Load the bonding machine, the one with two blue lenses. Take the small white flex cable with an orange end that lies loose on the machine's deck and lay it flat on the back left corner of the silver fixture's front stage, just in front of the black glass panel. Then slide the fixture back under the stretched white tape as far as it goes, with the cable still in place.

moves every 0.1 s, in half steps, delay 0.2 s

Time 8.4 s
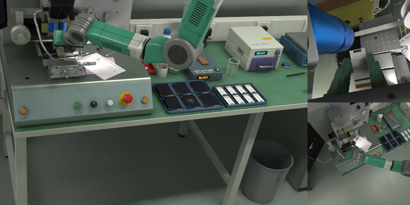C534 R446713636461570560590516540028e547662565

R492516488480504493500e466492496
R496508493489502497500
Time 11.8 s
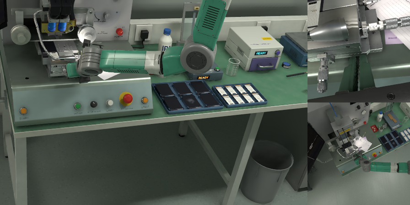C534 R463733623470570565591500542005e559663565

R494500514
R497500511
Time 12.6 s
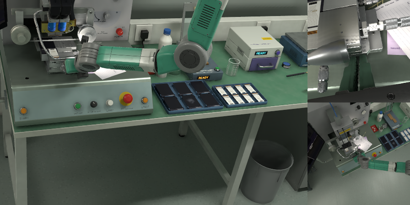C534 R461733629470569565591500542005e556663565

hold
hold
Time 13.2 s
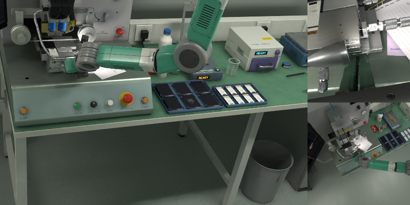C534 R461732628470570565591500542005e556663565

R526448454482494489500e545500513
R524432464477490486537e535498514
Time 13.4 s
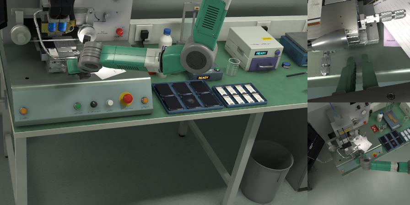C534 R464730623470572563590500543011e562663565

R524422478472488485500
R521424484472488485523
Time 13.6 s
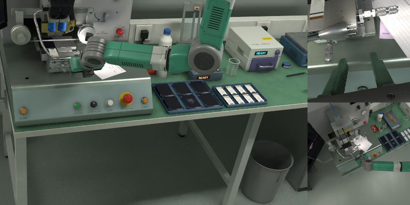C534 R467725618471576558590500544039e567663566

R515438489477492486500
R510456493483494491500
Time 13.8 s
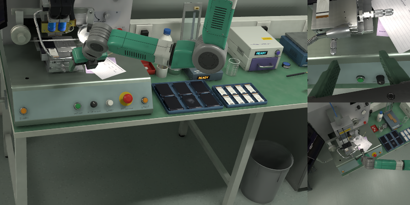C534 R469717615473583550588499548069e569663567

R506476497
hold
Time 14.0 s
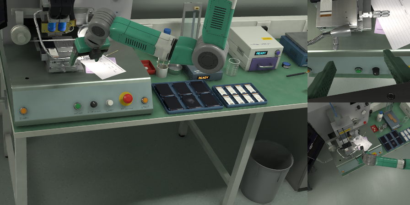C534 R471710614475588541586500551082e569663567

R500498500499500499500
hold
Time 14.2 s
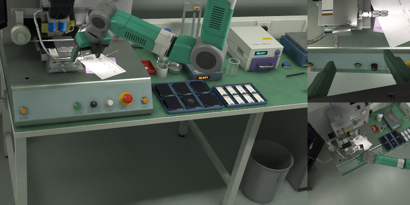C534 R472707613476589538585500553082e568663567

hold
hold
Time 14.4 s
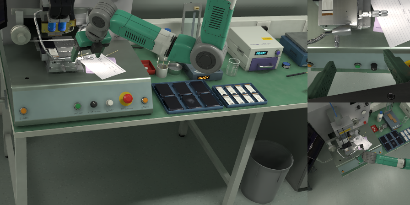C534 R472707613477590538585500553082e568663567

hold
hold
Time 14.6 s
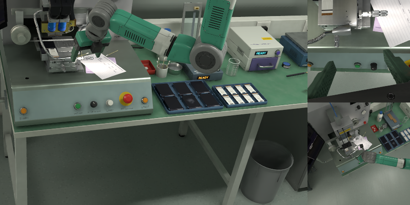C534 R472707613477590537585500553082e568663567

hold
hold
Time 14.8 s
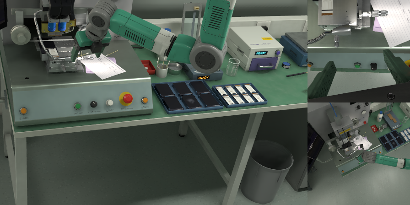C534 R472707613477590537585500553082e568663567

hold
hold
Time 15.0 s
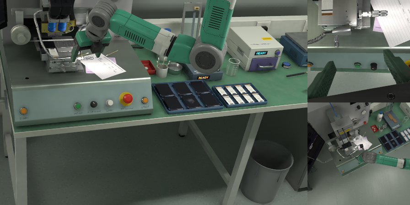C534 R472707613477590537585500553082e568663567

hold
hold
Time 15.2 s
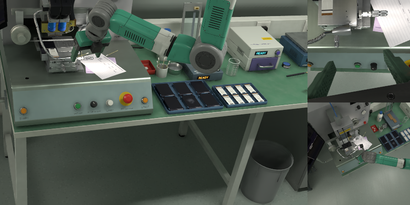C534 R472707613477590537585500553082e568663567

done
